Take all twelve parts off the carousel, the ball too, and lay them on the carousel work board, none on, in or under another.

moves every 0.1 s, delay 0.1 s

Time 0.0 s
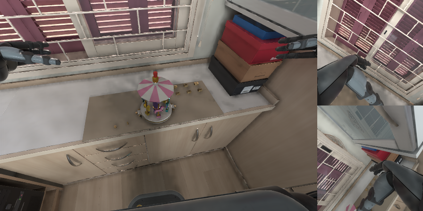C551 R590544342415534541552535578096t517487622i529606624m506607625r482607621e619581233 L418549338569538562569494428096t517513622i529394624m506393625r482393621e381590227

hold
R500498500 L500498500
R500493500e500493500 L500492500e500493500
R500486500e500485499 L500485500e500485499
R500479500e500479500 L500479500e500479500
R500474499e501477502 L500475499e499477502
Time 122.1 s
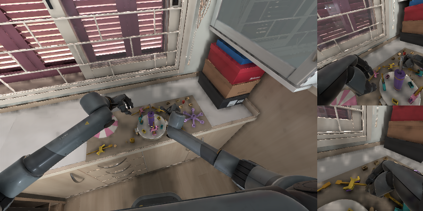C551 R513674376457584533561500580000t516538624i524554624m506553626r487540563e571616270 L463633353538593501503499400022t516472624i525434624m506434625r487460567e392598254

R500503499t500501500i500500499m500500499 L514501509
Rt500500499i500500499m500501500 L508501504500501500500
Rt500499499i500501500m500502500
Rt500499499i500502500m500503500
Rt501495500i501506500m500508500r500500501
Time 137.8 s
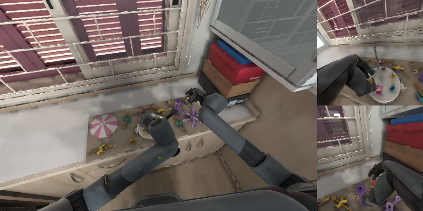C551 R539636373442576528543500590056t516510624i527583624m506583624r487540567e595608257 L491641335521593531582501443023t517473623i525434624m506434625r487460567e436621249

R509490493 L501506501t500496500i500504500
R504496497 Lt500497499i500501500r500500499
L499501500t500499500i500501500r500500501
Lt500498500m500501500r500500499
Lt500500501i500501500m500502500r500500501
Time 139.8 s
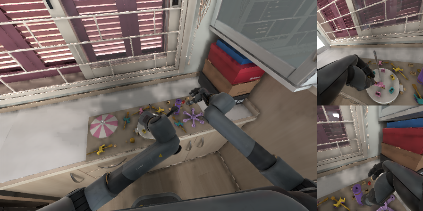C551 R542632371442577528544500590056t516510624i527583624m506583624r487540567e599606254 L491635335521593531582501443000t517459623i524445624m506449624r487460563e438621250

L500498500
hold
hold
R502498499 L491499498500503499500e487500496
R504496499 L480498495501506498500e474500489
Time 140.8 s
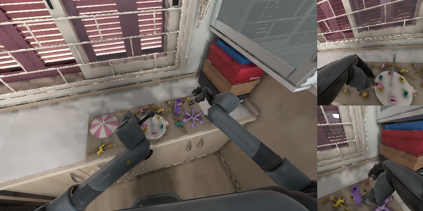C551 R546630369442577528544500590056t516510624i527583624m506583624r487540567e602604252 L469635333533590529567499426000t517459623i524445624m506449624r487459562e412617236

R506492496 L458511506506512493500e459477467
R506493496 L463517511507511491500e467478472
R506493496 L467521514508510489500e475480479
R506493496 L469524511507508490500
R506493496 L469525505505506493500
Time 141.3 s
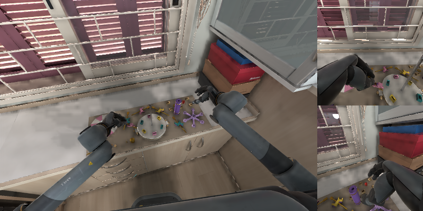C551 R549626367442577528544500590056t516510624i527583624m506583624r487540567e605602250 L452642338551580530551500414000t517459623i524445624m506449624r487459562e397607224

R505494496 L471523498503503496500
R504496496 L474519492
R504496497 L477519489500500500500
R504497498 L478520489499500501500
L481522489499499502500
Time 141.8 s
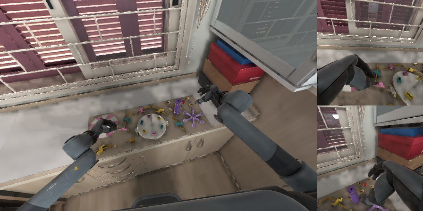C551 R551623365442577528544500590056t516510624i527583624m506583624r487540567e607600248 L438654335556577531547500412000t517458623i524445624m506449624r487459562e392602216

L485522490498499503500
L486524491498500504500
L487525493498500505500
L489524495497500505500
L491522497497500504500
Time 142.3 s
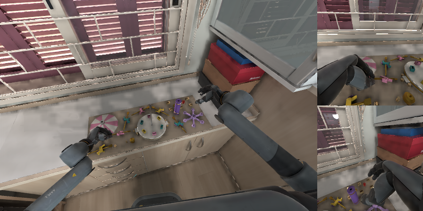C551 R552623365442577528544500590056t516510624i527583624m506583624r487540567e607599248 L429668330550582528548500412000t517459623i524446624m506447626r487459562e393602212

L494519498498500504500
L497516498498500504500m500503498e503504503
L499510498t500499500m500502499
L499504499t500499500m500501500
Lt500500499i500498500m500499500
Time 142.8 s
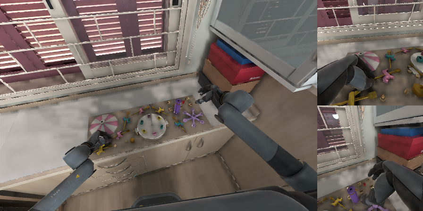C551 R552623365442577528544500590056t516510624i527583624m506583624r487540567e607599248 L427674329547585526547500412000t517461624i524447624m506445626r487459562e394604214

Lt500500499i500497500m500499500
Lt500501499i500496500m500498499
Lt500505500i501493501m500493500r500500501
Lt500511500i501488501m500486499r500501503
Lm500485499r500501504
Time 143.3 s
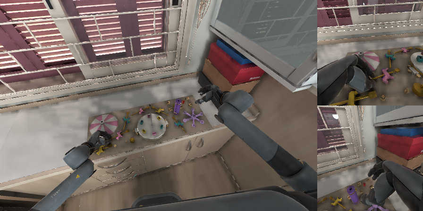C551 R552623365442577528544500590056t516510624i527583624m506583624r487540567e607599248 L427674329547585525548500412011t517466623i525438624m506441624r487459563e395604213

Lt500506500i500495500m500487500
Lm500492500r500500502
Li500501500
L500499500m500498501
L500492500500499500500m500500501
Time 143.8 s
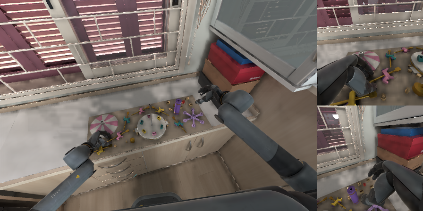C551 R552623365442577528544500590056t516510624i527583624m506583624r487540567e607599248 L427675329546585525548500412025t517473623i525434625m506428623r487460566e395604213

L500482500500497500500m500503501
L502472498501493499500m500505500
L504465495502489498500m500505500
L505461494502486498500e512503481
L506459493502485498500e513504484
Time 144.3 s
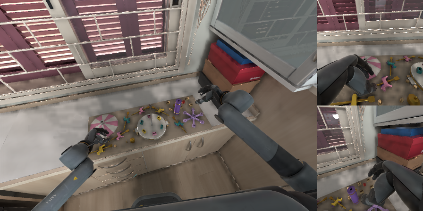C551 R552623365442577528544500590056t516510624i527583624m506583624r487540567e607599248 L427661328544584533559501419023t517473623i525434625m506433624r487460566e396603208

L506461493502485498500
L505465492501486498500
L503472495501489499500
L502480497501493499500
L501490499
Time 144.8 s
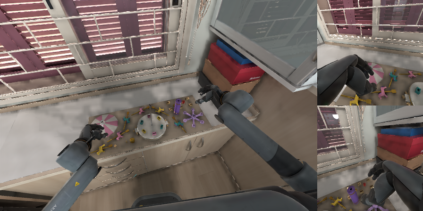C551 R552623365442577528544500590056t516510624i527583624m506583624r487540567e607599248 L429643324537581545577500436022t517473623i525434625m506434624r487460566e404606201

hold
L500500501500500500500
hold
hold
hold
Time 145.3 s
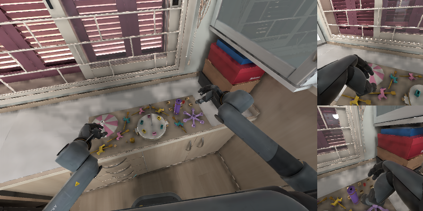C551 R552623365442577528544500590056t516510624i527583624m506583624r487540567e607599248 L430641324537581546578500437022t517473623i525434625m506434624r487460566e405607200

hold
hold
hold
hold
hold
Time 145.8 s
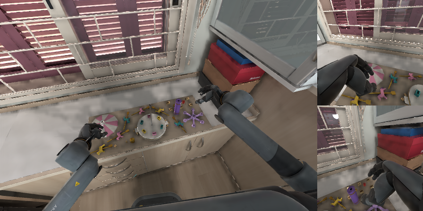C551 R552623365442577528544500590056t516510624i527583624m506583624r487540567e607599248 L430641324537581546578500437022t517473623i525434625m506434624r487460566e405607200

done
